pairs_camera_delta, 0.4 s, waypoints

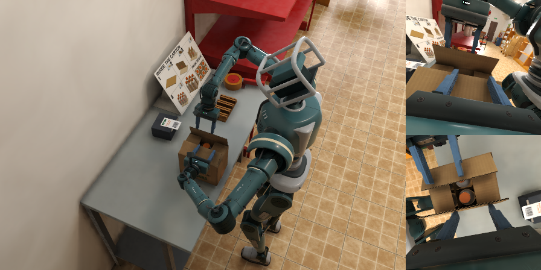R 10 -29 1746, -9 79 60, -91 -32 27, 66. L 14 71 1695, 42 -59 69, 91 33 -27, 66. Base. Camera 2432, -1 -63 -78

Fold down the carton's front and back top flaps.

R: position x=-6 y=+10 z=-3 rotation rx=-0.1 ry=+0.0 rz=+0.2 | L: position x=+0 y=+1 z=+1 rotation rx=-0.3 ry=-0.1 rz=+0.0 | base forward=+0 left=+0 turn_left=+0.0
